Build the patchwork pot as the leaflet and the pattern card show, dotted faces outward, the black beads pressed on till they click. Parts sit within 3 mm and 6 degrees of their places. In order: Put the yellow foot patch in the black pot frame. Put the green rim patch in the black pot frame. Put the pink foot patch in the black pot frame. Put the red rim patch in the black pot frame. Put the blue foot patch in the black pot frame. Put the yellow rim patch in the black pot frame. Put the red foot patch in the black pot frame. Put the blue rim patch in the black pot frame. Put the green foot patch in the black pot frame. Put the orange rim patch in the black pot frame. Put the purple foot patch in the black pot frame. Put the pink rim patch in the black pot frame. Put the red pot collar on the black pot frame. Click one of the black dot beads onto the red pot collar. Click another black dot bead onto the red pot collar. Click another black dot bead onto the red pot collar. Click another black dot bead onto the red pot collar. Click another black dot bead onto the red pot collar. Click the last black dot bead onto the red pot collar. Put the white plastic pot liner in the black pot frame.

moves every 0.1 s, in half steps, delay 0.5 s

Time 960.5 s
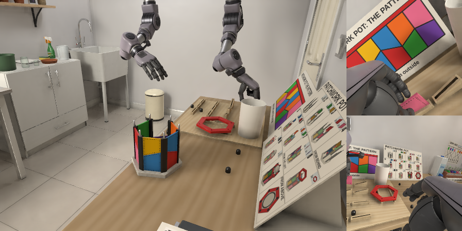C523 R485563506546589498543476413096t515488623i526605624m505606625r484606622l460602603e468506600 L590591498500600500408500538018t515470624i522437625m505437625r489460566l473463560e580503577

Lt500497500i500504500m500504500
Lt500497500i500504500m500504500
Lt500497500i500504500m500505500
Lt500497500i500504500m500505500
Lt500497500i500504500m500505500
Lt500496500i500504500
Lt500498499i500500499m500501499
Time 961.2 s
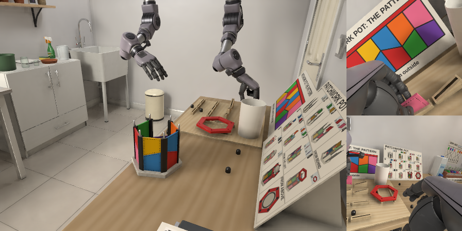C523 R485563506546589498543476413096t515488623i526605624m505606625r484606622l460602603e468506600 L590591498500600500408500538008t515465624i521442625m505443625r489460566l473463560e580503577

Lt501491497i500503498m500504497r500499499l500500498
Lt502485494i500506497m500507496r500500497
Lt502484494m500508496l500500497
Li499507498r500500497
Lt502486495r500500497l500500498
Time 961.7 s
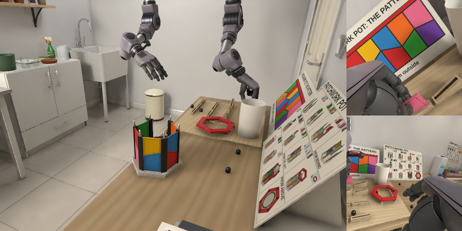C523 R485563506546589498543476413096t515488623i526605624m505606625r484606622l460602603e468506600 L590591498500600500408500538002t515463625i521447625m505447626r489460566l473463560e580503577

Ll500500498
Lr500500497l500500498
hold
Lr500499497l500499498
L498496500
